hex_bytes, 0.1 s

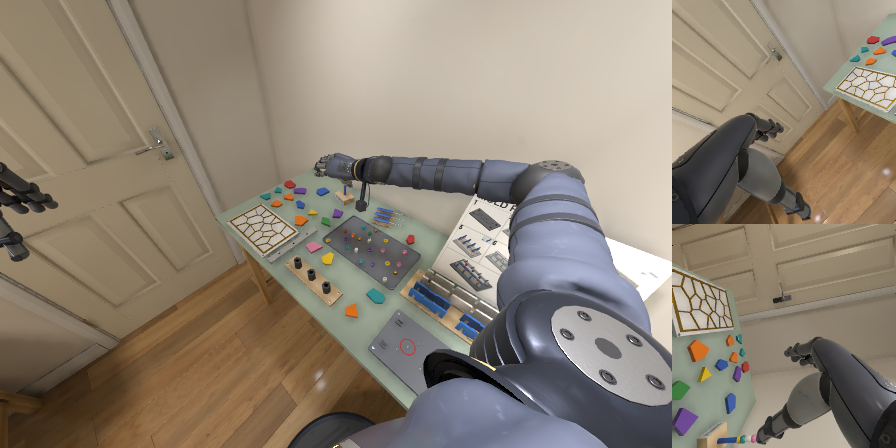R -7 406 647, -12 71 70, -94 -31 16, 96, tips 15 -12 123, 21 106 124, 4 106 125, -13 107 122, -28 104 102. L -441 225 235, 0 100 0, 51 0 -86, 96, tips 15 12 123, 21 -106 124, 4 -106 125, -13 -107 122, -28 -104 102. Base. Head -31 44. Camera 663, 0 69 73, 100 0 0

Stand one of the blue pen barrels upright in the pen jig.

85B6DF8A2920920961000800800800800800800800800800800800800800800800800800800800800800000800800800800800800800800800800800800800800800800800800800800
